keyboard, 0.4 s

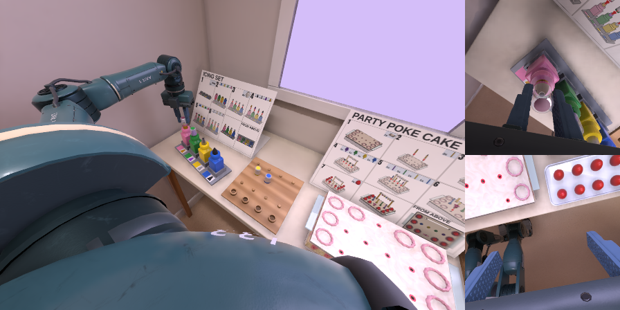R 451 240 -89, 0 100 0, 79 0 -62, 110. L -211 376 574, 0 100 0, 98 0 -18, 25. Base. Head 38 46. Camera 533, 0 72 69, 100 0 0

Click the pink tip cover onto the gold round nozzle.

L> f8 q15 x9
